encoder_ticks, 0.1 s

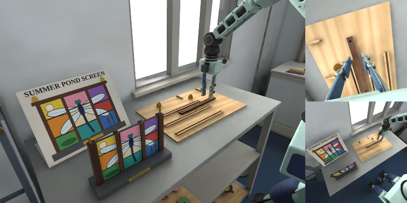R joints 48 55 28 84 -31 49 -90, 525 -285 66, 0 0 -100, -99 17 0, 36. Torso joints 380. Base. Camera 83 585 504, 62 -63 -46, -72 -69 -3
2592,2675,2363,3005,1699,2602,1026,36,380,0,0,2048

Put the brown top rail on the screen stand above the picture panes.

2584,2704,2353,2990,1690,2584,1025,36,380,0,0,2048
